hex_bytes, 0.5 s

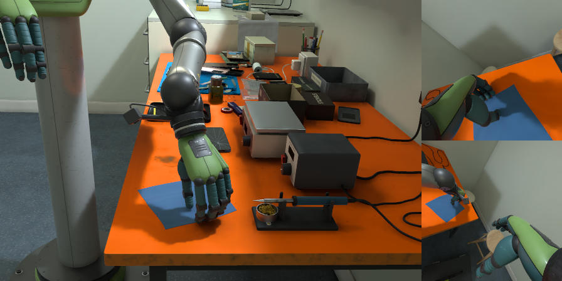R -310 181 698, 0 100 0, 59 0 -81, 96, tips 15 -12 123, 21 106 124, 4 106 125, -13 107 122, -28 104 102. L -12 428 637, 0 100 1, -48 -1 87, 33, tips 15 -22 124, 21 -70 125, 4 -70 125, -12 -72 122, -28 -74 109. Camera 1192, 2 41 91, 100 -4 0

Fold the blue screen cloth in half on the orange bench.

7FF8008008008008000008008008008008008008008008008008008008008008008007FD804814805802BE47FD7C68037FF83B7F87FF83F7F88018468007FF83E800
